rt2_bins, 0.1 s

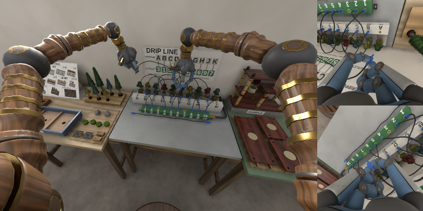R 808 -25 248, -8 0 -100, 100 3 -8, 0, tips 0 33 125, 17 -1 178, 0 -27 67, -10 0 174. L 907 311 280, 25 -27 -93, -65 66 -37, 0, tips 0 -32 124, 15 0 176, 0 27 67, -13 -2 176. Base. Camera 121 15 699, 72 12 -69, 16 -99 0

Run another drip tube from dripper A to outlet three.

0 123 148 117 129 109 127 255 128 128 128 128 128 128 128 128 128 128 128 128 122 134 117 121 120 129 255 128 128 128 128 128 128 128 128 128 128 128 128 128 128 128
